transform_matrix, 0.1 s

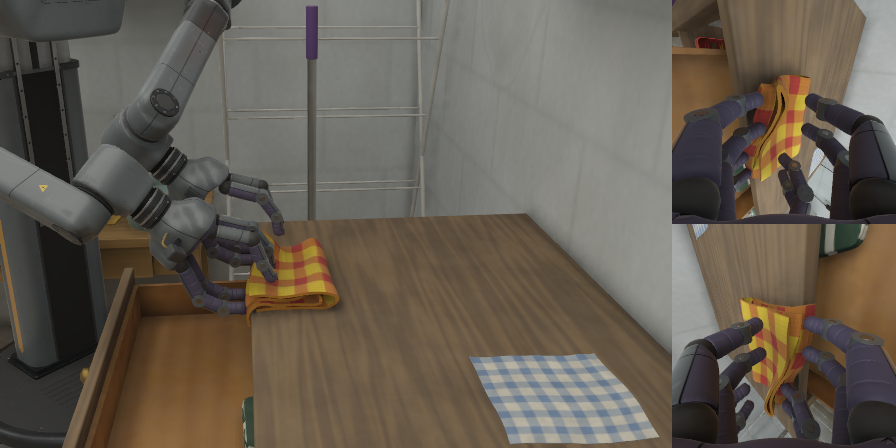R 760 -162 810, 52 52 -67, -48 -47 -74, 51, tips 22 -35 176, 22 35 176, -22 35 176, -22 -35 176. L 694 -70 839, 53 52 -67, 47 48 74, 51, tips 22 35 176, 22 -35 176, -22 -35 176, -22 35 176. Camera 1467 -866 1314, -57 73 -38, 79 62 1
right matrix: 0.703 -0.481 0.523 0.760 -0.711 -0.469 0.524 -0.162 -0.007 -0.741 -0.672 0.810; gripper: 0.051; thumb: 0.022 -0.035 0.176; index: 0.022 0.035 0.176; middle: -0.022 0.035 0.176; ring: -0.022 -0.035 0.176
left matrix: -0.707 0.474 0.525 0.694 0.708 0.476 0.522 -0.070 -0.003 0.741 -0.672 0.839; gripper: 0.051; thumb: 0.022 0.035 0.176; index: 0.022 -0.035 0.176; middle: -0.022 -0.035 0.176; ring: -0.022 0.035 0.176

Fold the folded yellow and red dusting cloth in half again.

right thumb: 0.022 -0.035 0.177; middle: -0.022 0.035 0.175
left matrix: -0.707 0.474 0.525 0.690 0.708 0.476 0.522 -0.075 -0.002 0.741 -0.672 0.836
